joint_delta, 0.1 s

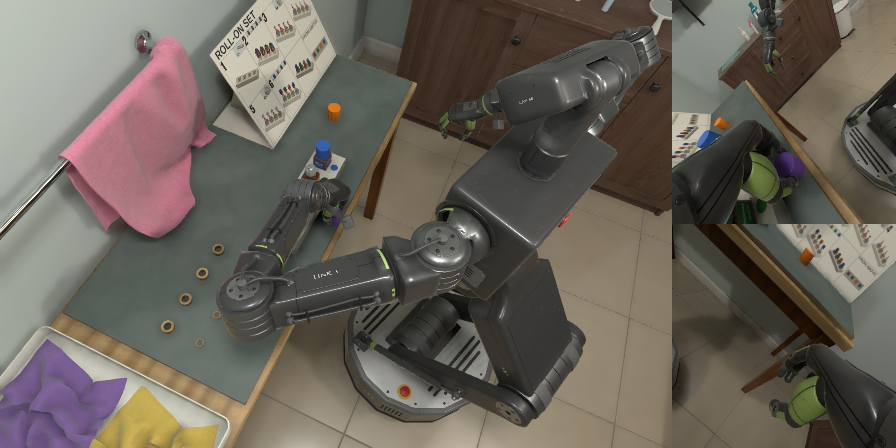R joints 31 91 -80 113 -120 9 -172, 317 -381 716, 0 0 -100, 87 49 0, 33, tips 15 23 124, 23 71 125, 6 71 125, -10 41 66, -21 39 60. L joints 83 62 -106 125 90 -39 -26, 333 138 823, 0 0 -100, -13 99 0, 18, tips 15 -23 124, 15 -67 125, 7 -44 68, -9 -40 61, -21 -40 55. Torso joints 373. Base. Camera -45 611 1836, 31 -39 -87, -71 -70 6

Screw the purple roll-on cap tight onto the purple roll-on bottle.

R501506503506513503490501t500500500i500500500m500500501r500500500l500499500 L549507486519526487509485t501485497i502515496m500500498r500500498l500501499 T496 B500500500
